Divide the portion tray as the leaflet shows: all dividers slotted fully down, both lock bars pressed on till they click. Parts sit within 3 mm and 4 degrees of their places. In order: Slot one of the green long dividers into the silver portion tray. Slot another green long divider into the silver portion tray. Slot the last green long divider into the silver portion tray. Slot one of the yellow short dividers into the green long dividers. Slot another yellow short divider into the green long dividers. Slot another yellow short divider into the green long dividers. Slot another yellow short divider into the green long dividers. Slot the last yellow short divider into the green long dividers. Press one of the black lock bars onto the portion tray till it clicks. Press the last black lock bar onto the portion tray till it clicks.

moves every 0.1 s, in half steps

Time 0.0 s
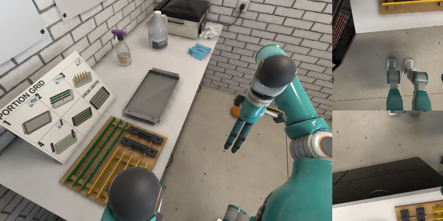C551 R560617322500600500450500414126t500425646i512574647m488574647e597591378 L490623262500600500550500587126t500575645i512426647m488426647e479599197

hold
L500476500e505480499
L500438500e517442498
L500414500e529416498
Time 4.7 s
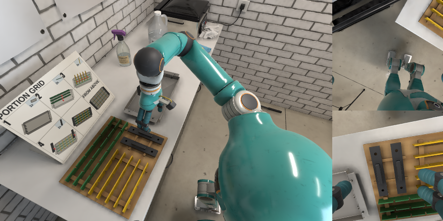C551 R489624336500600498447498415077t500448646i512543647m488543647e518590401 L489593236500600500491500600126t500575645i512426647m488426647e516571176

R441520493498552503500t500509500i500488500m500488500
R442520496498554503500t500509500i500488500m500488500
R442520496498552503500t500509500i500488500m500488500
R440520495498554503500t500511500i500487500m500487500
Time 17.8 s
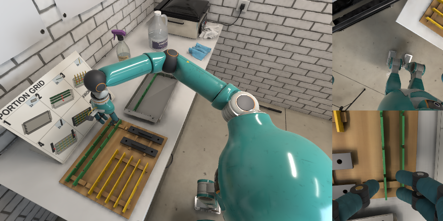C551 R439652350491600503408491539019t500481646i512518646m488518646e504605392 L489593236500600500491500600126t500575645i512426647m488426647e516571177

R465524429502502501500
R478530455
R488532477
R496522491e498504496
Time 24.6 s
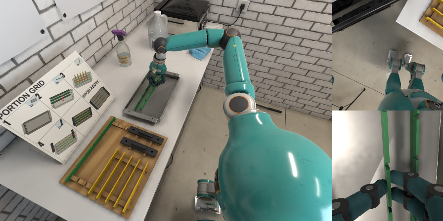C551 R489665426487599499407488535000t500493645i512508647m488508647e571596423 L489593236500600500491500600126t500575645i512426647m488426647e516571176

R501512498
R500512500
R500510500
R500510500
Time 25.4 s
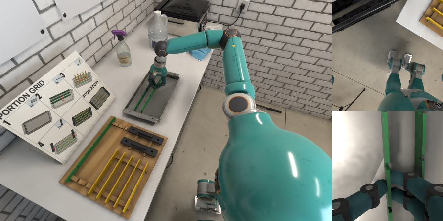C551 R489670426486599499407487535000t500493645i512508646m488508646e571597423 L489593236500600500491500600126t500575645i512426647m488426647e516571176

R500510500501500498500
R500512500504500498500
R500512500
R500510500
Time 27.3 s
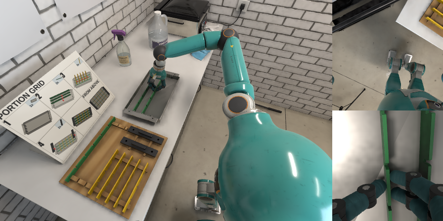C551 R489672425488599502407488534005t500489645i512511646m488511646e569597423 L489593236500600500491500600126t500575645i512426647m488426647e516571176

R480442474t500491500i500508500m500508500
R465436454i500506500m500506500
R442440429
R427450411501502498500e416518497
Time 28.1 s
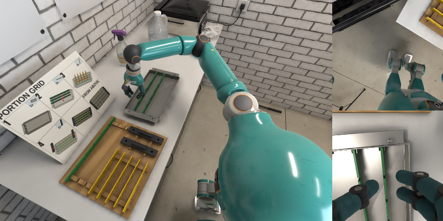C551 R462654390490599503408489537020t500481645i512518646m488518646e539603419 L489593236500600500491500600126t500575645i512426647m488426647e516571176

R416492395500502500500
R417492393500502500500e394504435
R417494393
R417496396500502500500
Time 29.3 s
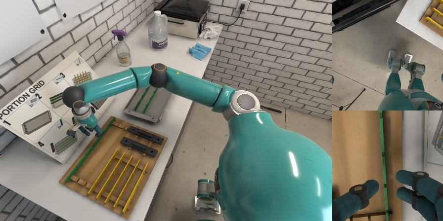C551 R425660343492600503409491540020t500481645i512518646m488518646e495609377 L489593236500600500491500600126t500575645i512426647m488426647e516571176

hold
hold
R500510500
R501524498
R502538497
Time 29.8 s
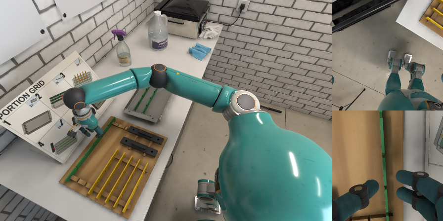C551 R425662342492600503409491539020t500481645i512518646m488518646e495610377 L489593236500600500491500600126t500575645i512426647m488426647e516571176

R499542497
R500540500499502502500
R500534500
R500526500
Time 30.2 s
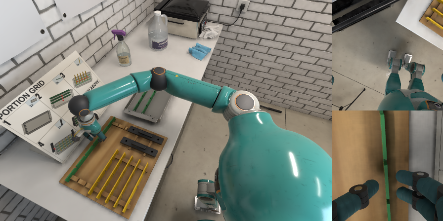C551 R425671342491600503409491540020t500481645i512518646m488518646e495615378 L489593236500600500491500600126t500575645i512426647m488426647e516571176

R500518500
R500510500
hold
hold
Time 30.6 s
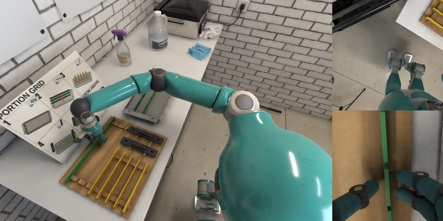C551 R425673342491600503409491540020t500481645i512518646m488518646e495616378 L489593236500600500491500600126t500575645i512426647m488426647e516571176

hold
Rt500504500i500496500m500496500
hold
Rt500504500i500496500m500496500
Rt500504500i500495500m500495500
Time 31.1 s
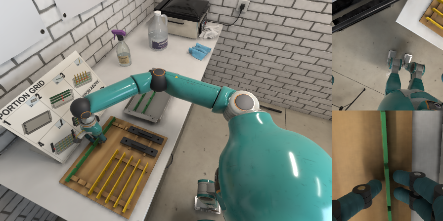C551 R425673342491600503409491540012t500485645i512514646m488514646e495616378 L489593236500600500491500600126t500575645i512426647m488426647e516571176

Rt500504500
Rt500504500i500495500m500495500
Rt500504500i500495500m500495500
Rt500504500i500495500m500495500
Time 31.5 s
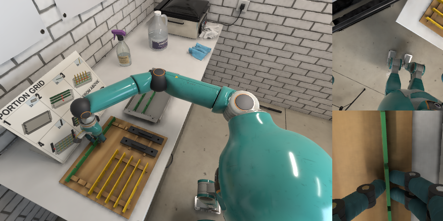C551 R425673342491600503409491540003t500489645i512509647m488509647e495616378 L489593236500600500491500600126t500575645i512426647m488426647e516571176

Rt500504500i500495500m500495500
Rt500505498i500496498m500496498
R500500500t500516492i500488494m500488494
Rt500525484i500481489m500480489
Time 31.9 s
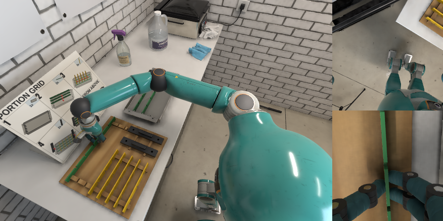C551 R425673342491600503409491540000t500491645i512507646m488507646e495616378 L489593236500600500491500600126t500575645i512426647m488426647e516571176

R500494500t500527482i500479488m500479488
R500482500t500527483i500478488m500478488
R500468500
R498454499
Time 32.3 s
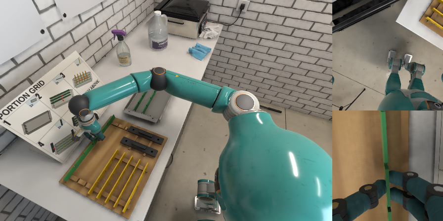C551 R425668342491600503409491540000t500492644i512507646m488507646e495614378 L489593236500600500491500600126t500575645i512426647m488426647e516571176

R498452499
R501462498
R500478500
R500490500
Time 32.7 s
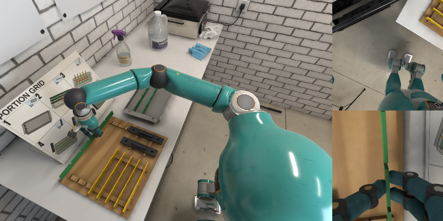C551 R425661342491600503409491540000t500492644i512507646m488507646e495611377 L489593236500600500491500600126t500575645i512426647m488426647e516571176

R500498500
hold
hold
R510488511
R524476526e517480533
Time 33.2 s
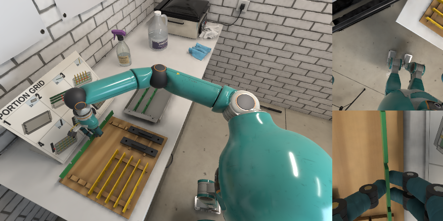C551 R426660343491600503409491540000t500492644i512507646m488507646e496610378 L489593236500600500491500600126t500575645i512426647m488426647e516571176

R544472544
R561476562500498500500
R576480580
R584482589498498499500
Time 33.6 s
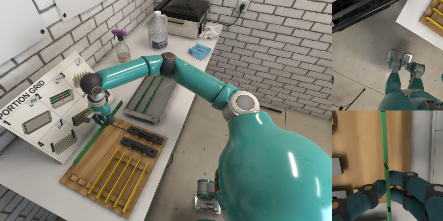C551 R438655356490599503409490539000t500492644i512507646m488507646e506607395 L489593236500600500491500600126t500575645i512426647m488426647e516571176

R593486594498498499500
R595488595498498499500e605484585
R594490597498498499500e612478573
R594490597498498499500
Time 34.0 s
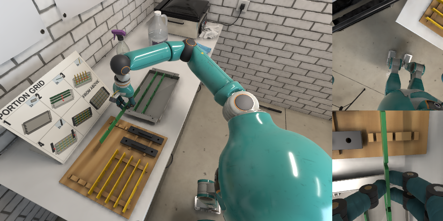C551 R459652377490599502408490538000t500492644i512507646m488507646e529603414 L489593236500600500491500600126t500575645i512426647m488426647e516571176

R593492594498498499500
R593494594498498499500
R592504596498498499500
R589512594498498499500
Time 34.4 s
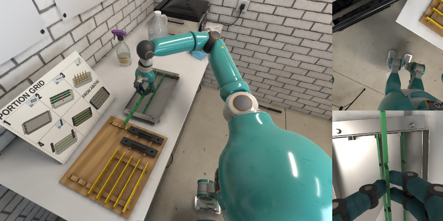C551 R479652398489599501408490537000t500492644i512507646m488507646e555599422 L489593236500600500491500600126t500575645i512426647m488426647e516571176

R585520592498498499500
R579526586497498501500
R567532572
R554538555500498500500e553494492
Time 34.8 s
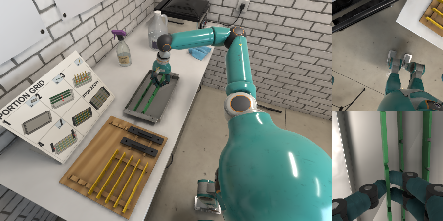C551 R496657417489599499407490536000t500492644i512507646m488507646e577594422 L489593236500600500491500600126t500575645i512426647m488426647e516571176

R534540534
R515534518
R505522508
hold
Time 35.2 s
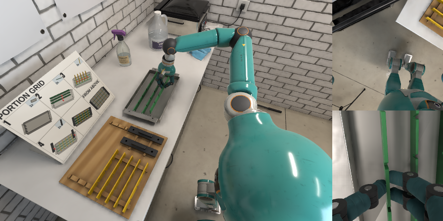C551 R501664422489599499407490535000t500492644i512507646m488507646e581594421 L489593236500600500491500600126t500575645i512426647m488426647e516571176

hold
hold
R500502500
R500506500
R500510500498498499500
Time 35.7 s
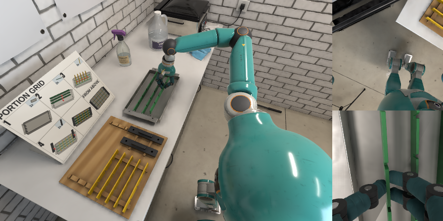C551 R501665422489599499407490535000t500492644i512507646m488507646e581594421 L489593236500600500491500600126t500575645i512426647m488426647e516571176

R498512499
R500512500
R500510500
R500510500
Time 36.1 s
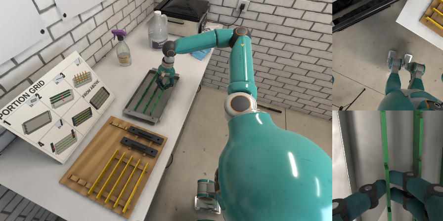C551 R501667422489599498407491534000t500492644i512507646m488507646e580595421 L489593236500600500491500600126t500575645i512426647m488426647e516571176

R502510501
R501508505
R503508506
R502510504
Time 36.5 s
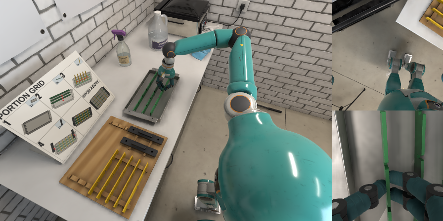C551 R501669422489599498407491534000t500492644i512507646m488507646e580595421 L489593236500600500491500600126t500575645i512426647m488426647e516571176

R500510500502500501500t500525485m500477488
R500510500503500499500
R500512500
R500512500503500499500
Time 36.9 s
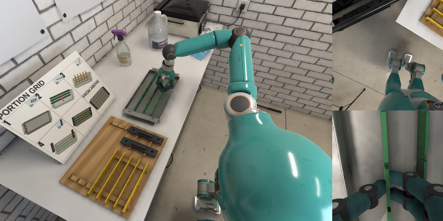C551 R501672422490599499407490534000t500492644i512507646m488507646e579595422 L489593236500600500491500600126t500575645i512426647m488426647e516571176

R500510500
R498510499503500499500
R498512499
R498512499
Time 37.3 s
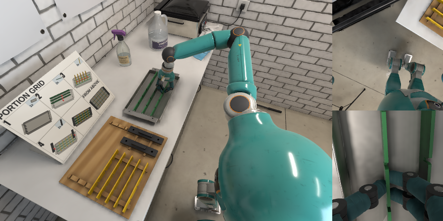C551 R501674422490600501406490534000t500492644i512507646m488507646e578595422 L489593236500600500491500600126t500575645i512426647m488426647e516571176

R501510498
hold
R500508500
hold
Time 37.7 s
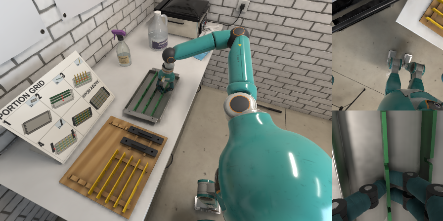C551 R501675422490599502407490534000t500492644i512507646m488507646e578595422 L489593236500600500491500600126t500575645i512426647m488426647e516571176

hold
Rt500516492i500486493m500486493
R500506500t500503499i500497499m500497499
R501504498t500499500i500501500m500501500
R499498497t500498500i500502500m500502500
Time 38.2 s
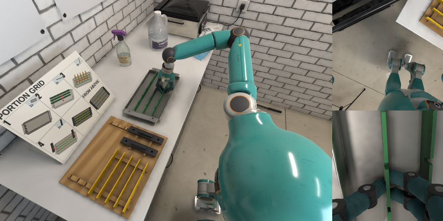C551 R501675422490599502407490534001t500490645i512509647m488509647e578595422 L489593236500600500491500600126t500575645i512426647m488426647e516571176

R498482496t500497500i500503500m500503500
R493460489t500494500i500507500m500507500
R483444467t500491500i500508500m500508500
R471440443501502498500t500494500m500507500
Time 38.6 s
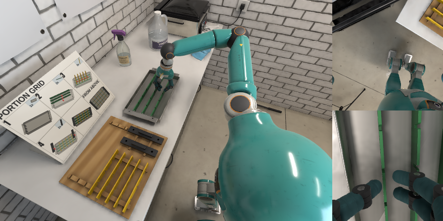C551 R498665417490599502407490534015t500483645i512515646m488515646e578595422 L489593236500600500491500600126t500575645i512426647m488426647e516571176

R455446418i500504500
R444454398
R438466385500502500500t500499501
R435476383
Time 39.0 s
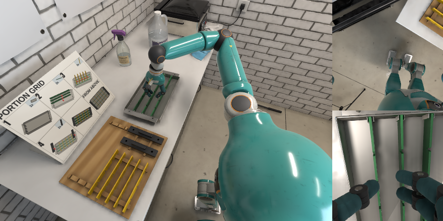C551 R486656394490600502407490536020t500481645i512518646m488518646e563598423 L489593236500600500491500600126t500575645i512426647m488426647e516571176

R437482379e383520487
R437488379500502500500e379512473
R437490382e377514460
R437492382500502500500e381516451
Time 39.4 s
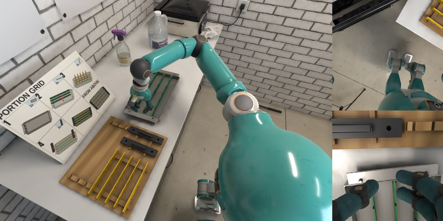C551 R472653368491600503407490537020t500481646i512518646m488518646e536602417 L489593236500600500491501600126t500575645i512426647m488426647e516571177

R435494383e382512435
R435496383500502500500e390506423
R435498383e401502416
R436500384500502500500
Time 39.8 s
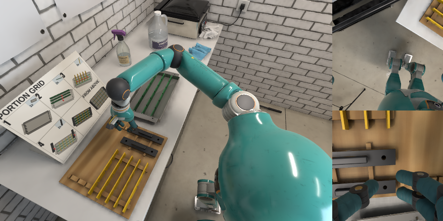C551 R458652342491600503408491538020t500481646i512518646m488518646e512603400 L489593236500600500491500600126t500575645i512426647m488426647e516571176

R439504387
R440508393
R446514406499502502500
R458522426
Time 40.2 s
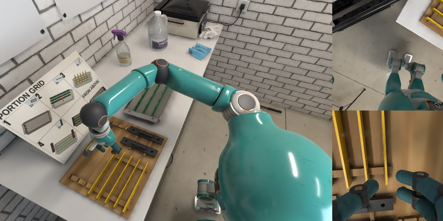C551 R446655320492600504409491539020t500481646i512518646m488518646e496606379 L489593236500600500491500600126t500575645i512426647m488426647e516571176

R471528451
R484528472
R493520489
hold
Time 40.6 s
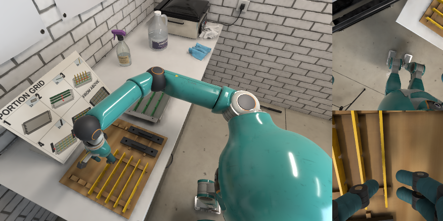C551 R443660314492600503409491539020t500481646i512518646m488518646e493609371 L489593236500600500491500600126t500575645i512426647m488426647e516571176

hold
hold
R500510500
R501522498e501504503
R501536498
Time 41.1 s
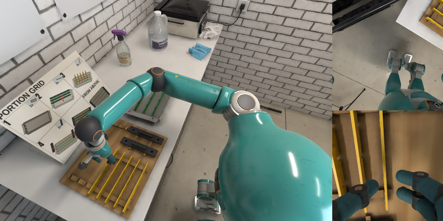C551 R443662314492600503408491539020t500481646i512518646m488518646e493609371 L489593236500600500491500600126t500575645i512426647m488426647e516571176

R502542501
R503540499
R501534498
R500524500
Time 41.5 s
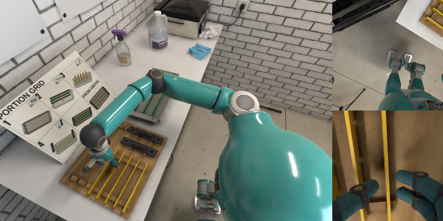C551 R443671314492600503408491539020t500481646i512518646m488518646e493613372 L489593236500600500491500600126t500575645i512426647m488426647e516571176

R499516502
R499510502
R500504500
hold
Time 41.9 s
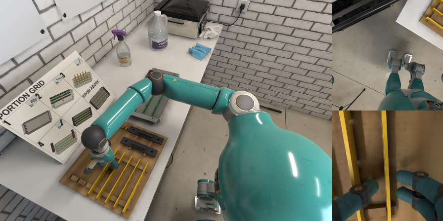C551 R443673314491600503409491539020t500481646i512518646m488518646e493615372 L489593236500600500491500600126t500575645i512426647m488426647e516571176

hold
Rt500506500i500495500m500495500
hold
Rt500506500i500495500m500495500
Rt500506500i500495500m500495500
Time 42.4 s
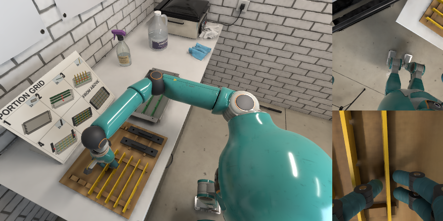C551 R443673314491600503409491539010t500486646i512514647m488514647e493615372 L489593236500600500491500600126t500575645i512426647m488426647e516571176

Rt500506500i500495500m500495500
Rt500506500i500495500m500495500
Rt500505500i500495500m500495500
Rt500502499i500499500m500499500
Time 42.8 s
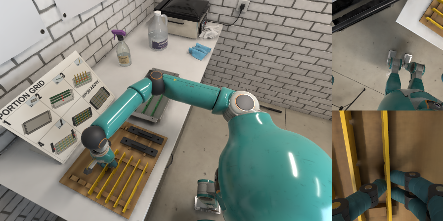C551 R443673314491600503409491539001t500491647i512510647m488510647e493615372 L489593236500600500491500600126t500575645i512426647m488426647e516571176

Rt500512494i500491496m500491496
Rt500523486i500483491m500483491
Rt500529480i500477487m500477487
Rt500528482m500478488
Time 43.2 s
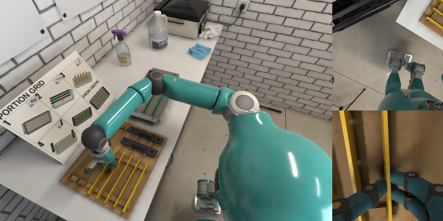C551 R443673314492600503409491539000t500493645i512508646m488508646e493615372 L489593236500600500491500600126t500575645i512426647m488426647e516571176

R500494500m500478488
R500482500
R498468499
R498454499
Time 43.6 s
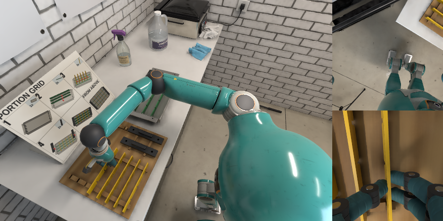C551 R443669314491600503409491539000t500494645i512508646m488508646e493613372 L489593236500600500491500600126t500575645i512426647m488426647e516571176

R500452500
R500462500
R500478500
hold
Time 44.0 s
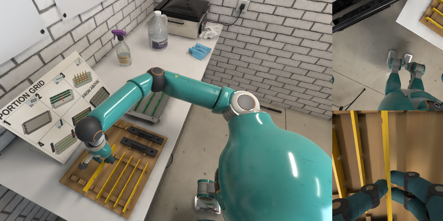C551 R443661314491600503409491539000t500494645i512508646m488508646e493609371 L489593236500600500491500600126t500575645i512426647m488426647e516571176

hold
R500500500
hold
R501492503e504488505
R503480506
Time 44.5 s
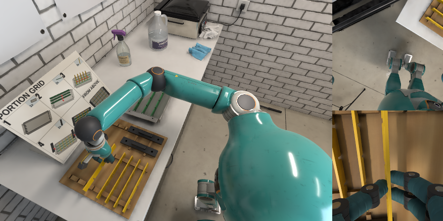C551 R443660314491600503409491539000t500494645i512508646m488508646e493608371 L489593236500600500491500600126t500575645i512426647m488426647e516571176

R509470519499494502500
R516466540499482502500
R521466559497472501500
R528470575498464499500
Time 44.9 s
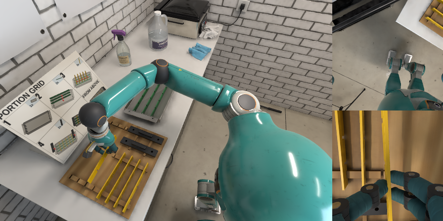C551 R446653322490599501404490528000t500494645i512508646m488508646e497605380 L489593236500600500491500600126t500575645i512426647m488426647e516571176

R533478587498458499500
R532488588498454499500
R531498590497450501500e561502578
R531504593497446501500e566502574
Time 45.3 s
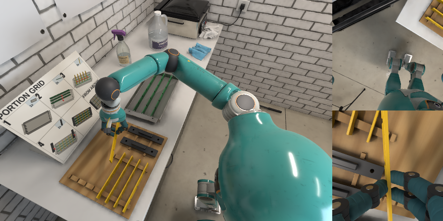C551 R453650341490599496401490494000t500494645i512508646m488508646e509605398 L489593236500600500491500600126t500575645i512426647m488426647e516571176

R531508593498444499500e565502564
R530510594498444499500
R529510593498444499500
R530510592498442499500
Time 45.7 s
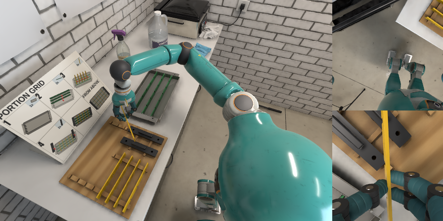C551 R460652362493599490412489454000t500494645i512508646m488508646e523606411 L489593236500600500491500600126t500575645i512426647m488426647e516571176

R531512590498444499500
R532512591498446499500
R531516590498448499500
R530520587499450497500
